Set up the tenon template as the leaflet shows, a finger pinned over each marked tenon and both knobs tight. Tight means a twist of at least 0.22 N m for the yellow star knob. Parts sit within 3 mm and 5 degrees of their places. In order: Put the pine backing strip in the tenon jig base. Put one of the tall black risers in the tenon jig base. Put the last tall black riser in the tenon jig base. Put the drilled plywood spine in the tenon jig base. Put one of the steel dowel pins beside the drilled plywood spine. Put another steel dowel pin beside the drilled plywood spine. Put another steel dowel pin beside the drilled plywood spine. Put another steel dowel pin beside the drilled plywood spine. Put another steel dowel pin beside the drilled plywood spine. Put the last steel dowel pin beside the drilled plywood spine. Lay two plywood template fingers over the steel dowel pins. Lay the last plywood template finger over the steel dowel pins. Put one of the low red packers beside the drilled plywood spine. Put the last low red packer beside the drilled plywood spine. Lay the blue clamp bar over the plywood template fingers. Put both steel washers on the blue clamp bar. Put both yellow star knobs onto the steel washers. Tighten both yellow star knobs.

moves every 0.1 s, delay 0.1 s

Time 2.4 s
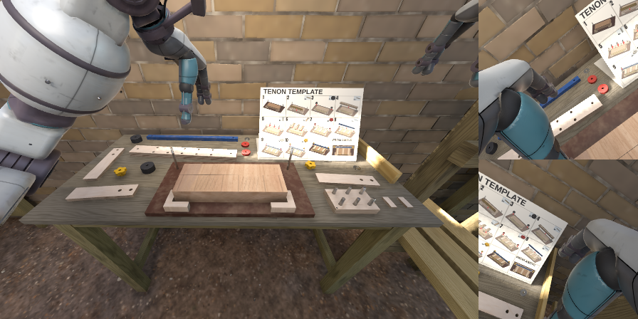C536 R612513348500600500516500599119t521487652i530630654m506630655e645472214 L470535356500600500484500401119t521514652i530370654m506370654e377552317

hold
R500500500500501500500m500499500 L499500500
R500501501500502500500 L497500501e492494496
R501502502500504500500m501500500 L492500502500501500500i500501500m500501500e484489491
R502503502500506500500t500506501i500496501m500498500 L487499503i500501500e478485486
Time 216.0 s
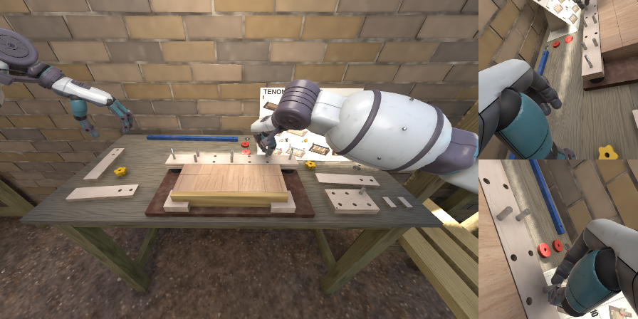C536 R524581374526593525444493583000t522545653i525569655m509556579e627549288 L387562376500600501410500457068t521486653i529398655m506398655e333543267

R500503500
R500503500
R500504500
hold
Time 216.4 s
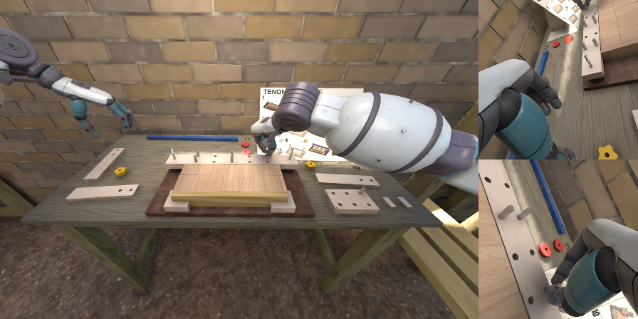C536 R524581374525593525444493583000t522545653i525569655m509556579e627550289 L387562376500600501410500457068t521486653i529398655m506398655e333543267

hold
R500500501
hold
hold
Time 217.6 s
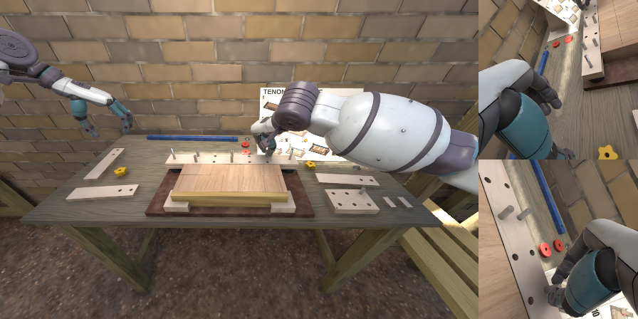C536 R524581374526593525444493583000t522543653i525571655m509556579e627550289 L387562376500600501410500457068t521486653i529398655m506398655e333543267

hold
Rt501496500i500504500
Rt500492500i499510500m500499506
Rt499493500i498509500m500499505
Rt499497500i498505500m500498509
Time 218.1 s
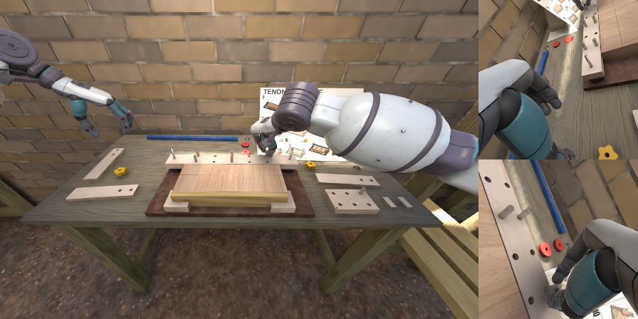C536 R524581374526593525444493583008t522537653i525577655m509555582e627550289 L387562376500600501410500457068t521486653i529398655m506398655e333543267

Ri499501500m500500508
hold
Rm500501504
Rm500500503
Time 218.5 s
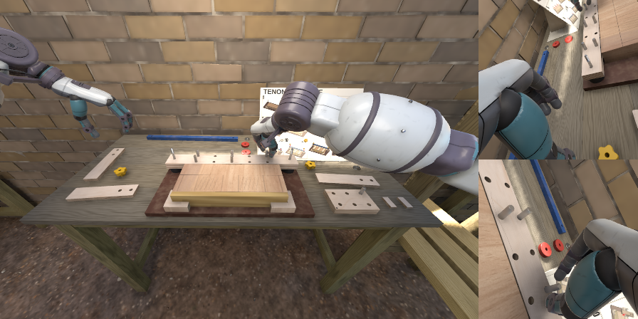C536 R524581374526593525444493583011t522536653i523580655m509554590e627550289 L387562376500600501410500457068t521486653i529398655m506398655e333543267

hold
hold
R500496500
R500492500
R500485500
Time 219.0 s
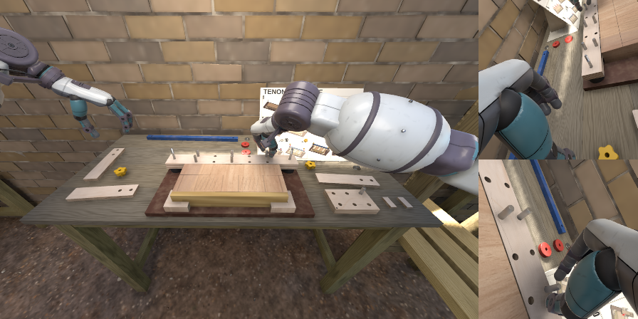C536 R524580374526593525444493583011t522536653i523580655m509554593e627549289 L387562376500600501410500457068t521486653i529398655m506398655e333543267

R502480499
R510476492
R519477483
R528482476e525489476
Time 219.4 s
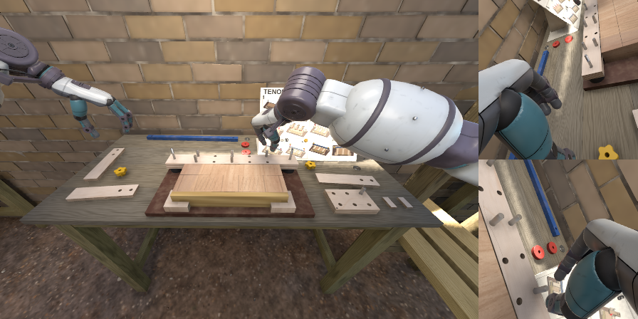C536 R527572372526593525444493583011t522536653i523580655m509554593e630545286 L387562376500600501410500457068t521486653i529398655m506398655e333543267

R533490471e530492469
R536495469e532496464
R537499469e532499461
R539501472e531500458
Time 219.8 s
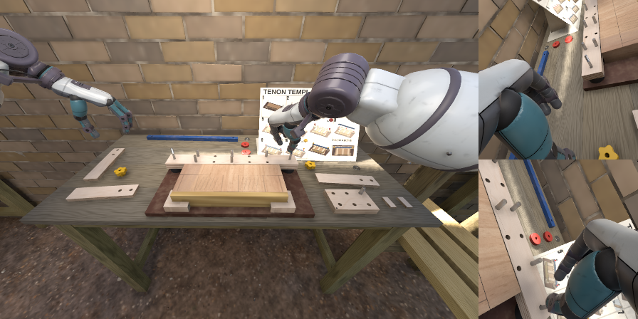C536 R540568360525593526444492583011t522536653i523580655m509554593e643543272 L387562376500600501410500457068t521486653i529398655m506398655e333543267

R541503473e529500456
R541503475e527499454
R541504477e525500453
R543504482e523499452
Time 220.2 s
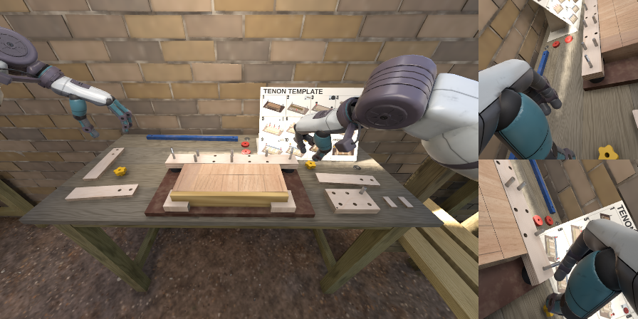C536 R556569349526593526444492583011t522536653i523580655m509554593e654543252 L387561376500600501410500457068t521486653i529398655m506398655e333543267

R546508485e521500450
R546509488e518499451
R546510489e515498452
R545512489e513499452
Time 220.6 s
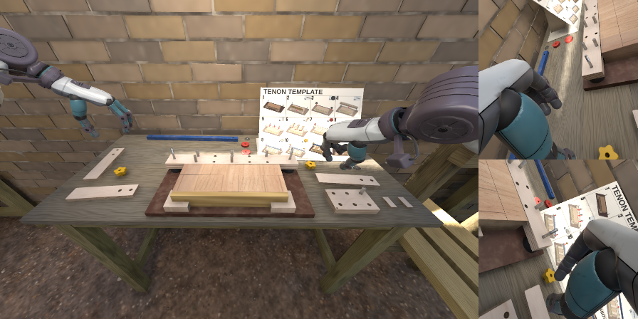C536 R575571342526593525444493583011t522536653i523580655m509554593e662543231 L387561376500600501410500457068t521486653i529398655m506398655e333543267

R544513490
R539519490
R532524492
R521527495
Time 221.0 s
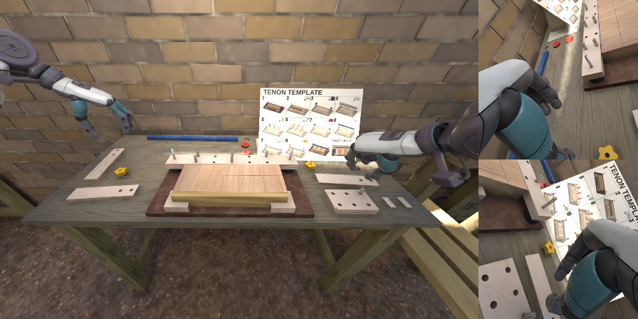C536 R592579338525593525444493583011t522536653i523580655m509554593e665543215 L387562376500600501410500457068t521486653i529398655m506398655e333543267

R512528498
R504526499
R501521499
R500514500
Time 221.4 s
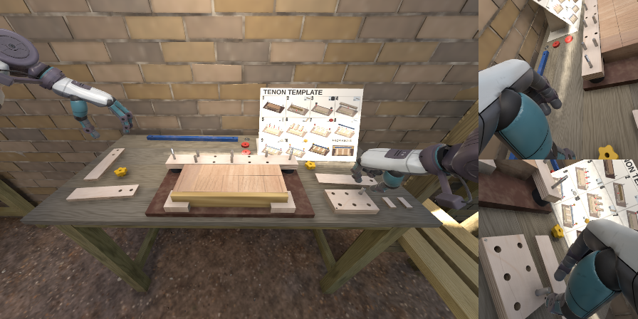C536 R597590337525593525444493583011t522536653i523580655m509554593e666545211 L387562376500600501410500457068t521486653i529398655m506398655e333543267

R500508500
hold
R500501500
hold
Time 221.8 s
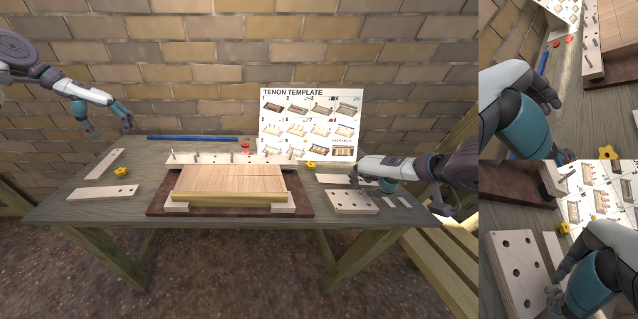C536 R597593337526593525444493583011t522536653i523580655m509554593e666545211 L387562376500600501410500457068t521486653i529398655m506398655e333543267

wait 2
Rt500503500i500497500
Rt500504500i501495500
Rt500504500
Rt500504500i501495500
Rt499504500i500495500
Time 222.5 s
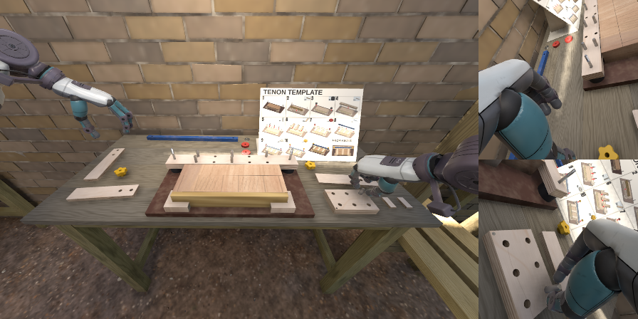C536 R597593337526593525444493583005t522540653i524575655m509554593e666545211 L387562376500600501410500457068t521486653i529398655m506398655e333543267

Rt500504500i500495500
Rt500504500i501495500
Rt500501500i501495500
Rt501505498i501494498m500500499
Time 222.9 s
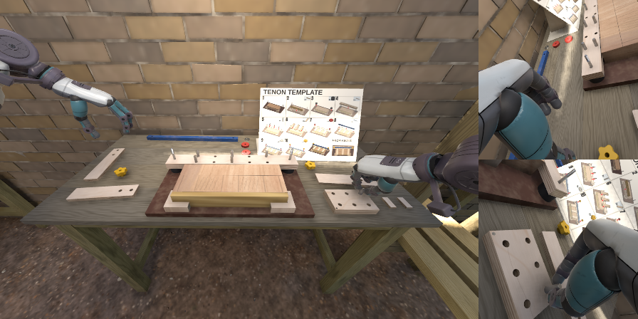C536 R597593337526593525444493583000t521543653i524571656m509554593e666545211 L387562376500600501410500457068t521486653i529398655m506398655e333543267

Rt501512496i501488495m500500496
Rt502518494i503484493
Rm500500496
Rm500500496
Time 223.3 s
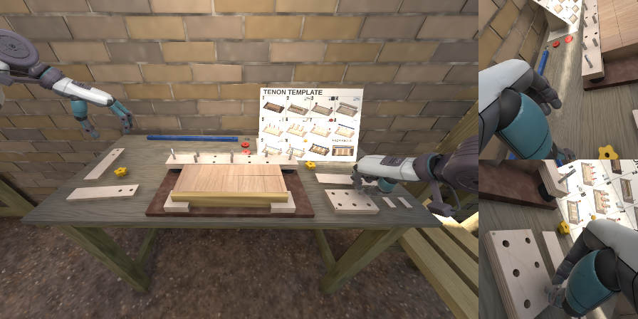C536 R597593337526593525444493583000t521544653i525568654m509554589e666545211 L387562376500600501410500457068t521486653i529398655m506398655e333543267

Rm500500496
R500499500t504517495m500500496
R500497500
R500494500m500500496
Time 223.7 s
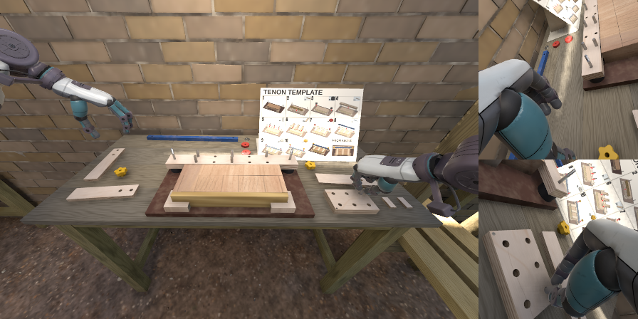C536 R597593337526593525444493583000t520545653i526568654m509554584e666545211 L387562376500600501410500457068t521486653i529398655m506398655e333543267

R500490499
R500484499m500500496
R498477501
R495470502t505516494m500501498
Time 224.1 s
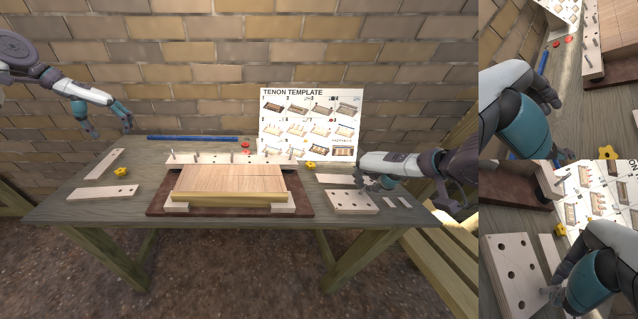C536 R597587337525593525444493583000t520545653i526568654m509554580e666544211 L387562376500600501410500457068t521486653i529398655m506398655e333543267

R487466505e498493518
R477467508
R468472511
R461480511
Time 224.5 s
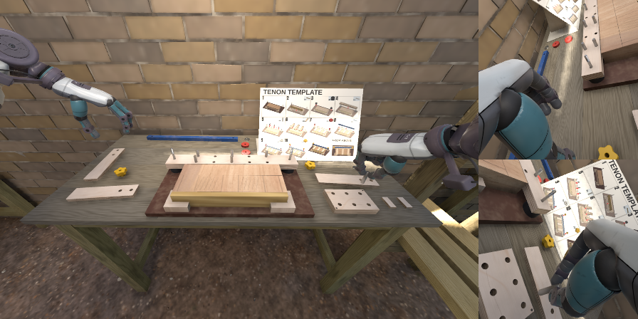C536 R590574339525593525444493583000t520545652i526568654m509555579e664542222 L387562376500600501410500457068t521486653i529398655m506398655e333543267

R458487509
R457490506e488499542
R457492505e487497541
R456493506t506517495m500501500
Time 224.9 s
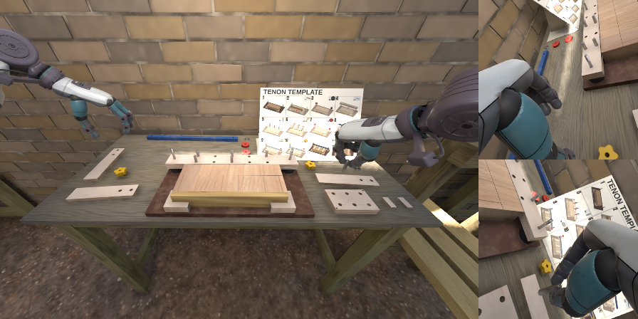C536 R573569343525593525444493583000t520545652i526568654m509555579e660543239 L387562376500600501410500457068t521486653i529398655m506398655e333543267

R456495507
R456495507
R456496507e478497544
R457497509e476496543
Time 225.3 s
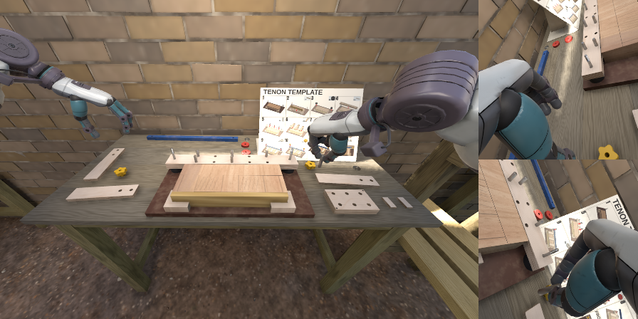C536 R555566346526593525444493583000t521545653i526568654m509556579e652542258 L387562376500600501410500457068t521486653i529398655m506398655e333544267

R459498514e473498542
R461500521e471500541
R465502525e470501539
R469503527e473501534
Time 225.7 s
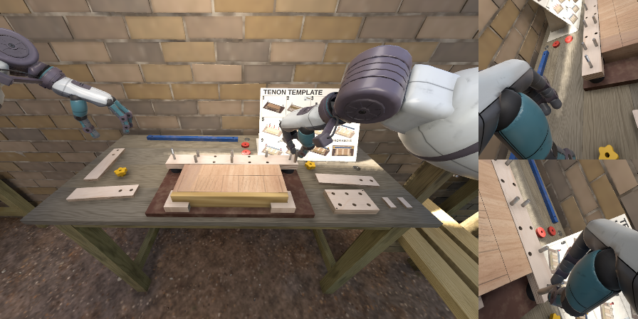C536 R538566353526593525444494583000t521545653i526568654m509556579e640542275 L387562376500600501410500457068t521486653i529398655m506398655e333544267

R473503525
R477506521
R482509515
R488512510t506517494
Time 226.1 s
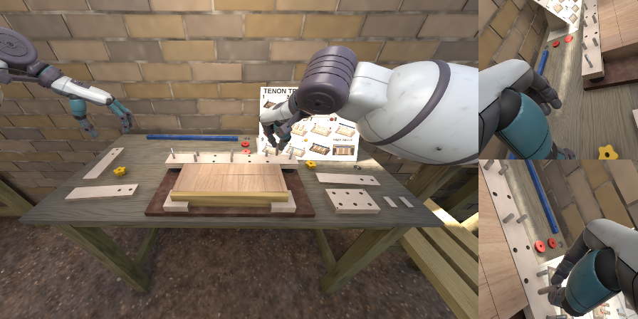C536 R527567362526593524444494583000t521545653i526568654m509556579e631542285 L387561376500600501410500457068t521486653i529398655m506398655e333543267

R492511506
R495508504
R497505502
R499505500
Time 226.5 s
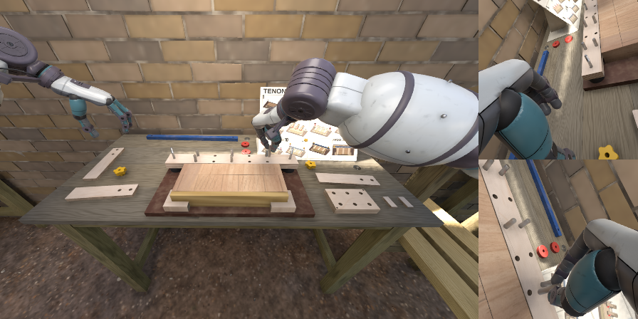C536 R524571365526593525444493583000t522545653i526569654m509556579e629545287 L387561376500600501410500457068t521486653i529398655m506398655e333543267

R500505499
R501504499
R501503500
R500503500
